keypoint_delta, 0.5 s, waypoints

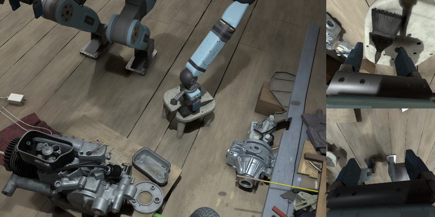R -466 832 1172, 0 100 0, -92 0 39, 94. L 224 1220 1080, 21 98 5, -52 7 85, 68. Camera 1451, 6 76 64, 100 -7 0

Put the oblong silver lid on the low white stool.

R500500500 L457489466521501488490497484
